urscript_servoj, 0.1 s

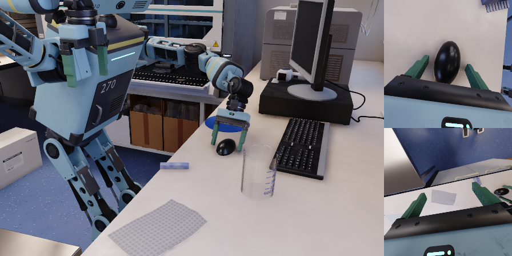R joints 33 126 6 104 129 -97 15, 346 -462 321, 0 0 -100, 0 100 0, 110. L joints 111 -5 -107 40 -51 62 -62, 607 -94 18, -7 -49 -87, -99 11 1, 88. Torso joints 439. Camera 848 -1095 514, -32 86 -39, 94 35 1
servoj([0.5813, 2.2016, 0.1091, 1.8201, 2.2542, -1.6846, 0.2661]) # right
rq_move(0) # right
servoj([1.9422, -0.0795, -1.8657, 0.7039, -0.8920, 1.0829, -1.0827]) # left
rq_move(51) # left
set_torso([0.439])

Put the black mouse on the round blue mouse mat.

servoj([0.5762, 2.2020, 0.1104, 1.8168, 2.2538, -1.6835, 0.2643]) # right
servoj([1.9297, -0.0888, -1.8656, 0.6833, -0.8942, 1.0827, -1.0945]) # left
